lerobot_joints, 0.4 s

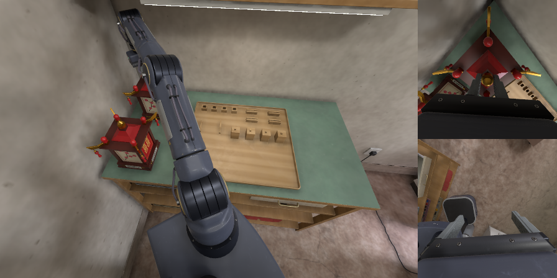R joints 28 1 1 83 -18 87 -28, 342 -463 348, 0 0 -100, 0 -100 0, 110. L joints 82 42 -19 25 15 94 6, 93 811 227, 0 0 -100, 99 10 0, 27. Torso joints 480. Base. Head 62 55. Camera 5 65 723, 27 51 -82, 88 -47 0
{"right_j1.pos": 27.7, "right_j2.pos": 1.0, "right_j3.pos": 0.7, "right_j4.pos": 82.9, "right_j5.pos": -17.8, "right_j6.pos": 86.9, "right_j7.pos": -27.5, "right_grip.pos": 100, "left_j1.pos": 81.6, "left_j2.pos": 42.3, "left_j3.pos": -19.5, "left_j4.pos": 24.6, "left_j5.pos": 14.7, "left_j6.pos": 93.8, "left_j7.pos": 5.6, "left_grip.pos": 24, "t1.pos": 480.3, "forward.pos": 0.0, "left.pos": 0.0, "turn_left.pos": 0.0, "pan.pos": 62.0, "tilt.pos": 55.0}

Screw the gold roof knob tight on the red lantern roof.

{"right_j1.pos": 27.7, "right_j2.pos": 0.9, "right_j3.pos": 0.7, "right_j4.pos": 82.9, "right_j5.pos": -17.8, "right_j6.pos": 87.0, "right_j7.pos": -27.5, "right_grip.pos": 100, "left_j1.pos": 82.4, "left_j2.pos": 42.1, "left_j3.pos": -16.2, "left_j4.pos": 25.1, "left_j5.pos": 12.0, "left_j6.pos": 93.5, "left_j7.pos": -23.7, "left_grip.pos": 23, "t1.pos": 480.2, "forward.pos": 0.0, "left.pos": 0.0, "turn_left.pos": 0.0, "pan.pos": 61.9, "tilt.pos": 55.0}
